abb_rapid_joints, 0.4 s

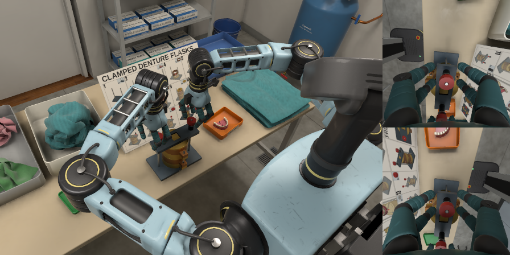R joints 99 28 -96 91 -82 87 58, 490 -83 183, -1 0 -100, -100 -9 1, 40, tips 19 -28 131, 19 28 131, -19 28 131, -19 -28 131. L joints 90 29 -86 92 -90 94 66, 492 85 184, 1 0 -100, 100 5 1, 40, tips 19 28 131, 19 -28 131, -19 -28 131, -19 29 131. Torso joints 732. Base. Camera -21 401 900, 50 -46 -74, -62 -78 7
T_ROB_R: MoveAbsJ [98.5,28.0,-96.4,91.2,-82.4,87.5,57.6], vmax, fine, tool0;
T_ROB_R: g_MoveTo 39.9;
T_ROB_R: Set_thumb [18.6,-28.2,130.9];
T_ROB_R: Set_index [18.6,27.8,131.2];
T_ROB_R: Set_middle [-18.6,28.2,131.1];
T_ROB_R: Set_ring [-18.6,-28.3,130.9];
T_ROB_L: MoveAbsJ [90.2,28.6,-85.8,91.7,-90.2,94.0,66.0], vmax, fine, tool0;
T_ROB_L: g_MoveTo 40.2;
T_ROB_L: Set_thumb [18.9,28.3,131.2];
T_ROB_L: Set_index [18.6,-28.1,131.0];
T_ROB_L: Set_middle [-18.6,-28.1,131.2];
T_ROB_L: Set_ring [-18.6,28.6,131.0];
Set_torso [731.7];
Set_base [0.0,0.0,0.0];

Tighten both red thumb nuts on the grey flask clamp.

T_ROB_R: MoveAbsJ [96.8,24.2,-94.6,85.3,-83.7,88.7,-7.9], vmax, fine, tool0;
T_ROB_R: g_MoveTo 40.1;
T_ROB_R: Set_thumb [18.6,-27.7,130.7];
T_ROB_R: Set_index [18.6,27.3,130.8];
T_ROB_R: Set_middle [-18.6,28.7,131.4];
T_ROB_R: Set_ring [-18.6,-28.6,131.2];
T_ROB_L: MoveAbsJ [90.1,28.0,-85.7,94.4,-89.9,94.3,133.2], vmax, fine, tool0;
T_ROB_L: g_MoveTo 40.3;
T_ROB_L: Set_thumb [18.9,27.5,131.0];
T_ROB_L: Set_index [18.6,-28.0,131.2];
T_ROB_L: Set_middle [-18.6,-28.3,131.2];
T_ROB_L: Set_ring [-18.6,28.1,131.0];
Set_base [0.0,0.1,0.0];
